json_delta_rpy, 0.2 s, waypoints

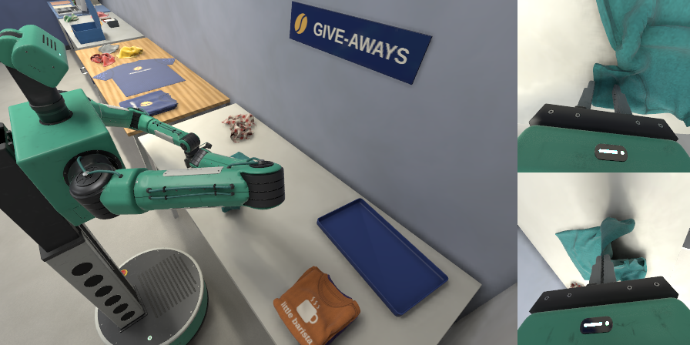R 464 -143 159, 40 13 -91, -91 5 -40, 2. L 453 118 22, 1 1 -100, -12 -99 -1, 34. Base. Camera 112 -840 950, 44 58 -69, 79 -61 0

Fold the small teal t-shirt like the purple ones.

{"right": {"position": {"x": 0.0, "y": -0.1, "z": 0.0}, "grip": 0.04}, "left": {"position": {"x": -0.1, "y": 0.6, "z": -4.6}}, "base": {"forward": -0.1, "left": 0.1, "turn_left": 0.0}}
